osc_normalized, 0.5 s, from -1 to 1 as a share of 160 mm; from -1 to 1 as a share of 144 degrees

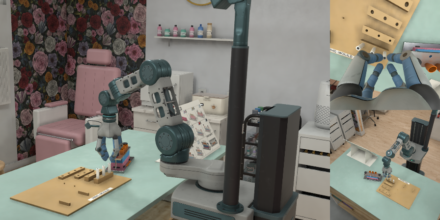R 575 -13 953, 0 0 -100, -34 -94 0, 23, tips 0 -20 157, 21 0 157, 0 21 157, -20 0 158. Base. Camera -502 1385 1522, 49 -85 -20, -86 -50 3

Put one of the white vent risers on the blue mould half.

[-0.003, -0.007, -0.175, 0.000, 0.000, 0.000, 0.73, 0.000, -0.013, 0.006, 0.018, 0.000, 0.013, 0.000, 0.011, 0.013, -0.023, 0.000, 0.006, 0.000, 0.000, 0.000]
